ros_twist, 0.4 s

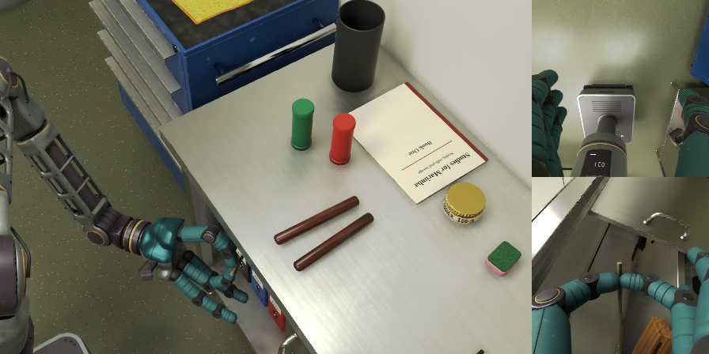R 19 -652 180, -80 -60 5, -25 26 -93, 0, tips 0 -14 208, 37 124 232, 0 11 211, -37 124 232. L 699 -127 433, 0 0 -100, 0 -100 0, 202, tips 0 120 232, 37 -117 234, 0 -117 234, -37 -117 234. Camera -630 -329 1605, 48 -30 -83, -54 -84 -1

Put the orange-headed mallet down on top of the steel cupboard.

right_twist: {linear: {x: 0.066, y: 0.123, z: 0.106}, angular: {x: 0.06, y: -0.14, z: -0.31}}
right_gripper: {position: 0.000}
right_thumb: {thumb_x: 0.000, thumb_y: 0.000, thumb_z: 0.000}
right_index: {index_x: 0.000, index_y: 0.000, index_z: 0.000}
right_middle: {middle_x: 0.000, middle_y: 0.000, middle_z: 0.000}
right_ring: {ring_x: 0.000, ring_y: 0.000, ring_z: 0.000}
left_twist: {linear: {x: 0.000, y: 0.000, z: 0.000}, angular: {x: 0.00, y: 0.00, z: 0.00}}
left_gripper: {position: 0.202}
left_thumb: {thumb_x: 0.000, thumb_y: 0.000, thumb_z: 0.000}
left_index: {index_x: 0.000, index_y: 0.000, index_z: 0.000}
left_middle: {middle_x: 0.000, middle_y: 0.000, middle_z: 0.000}
left_ring: {ring_x: 0.000, ring_y: 0.000, ring_z: 0.000}
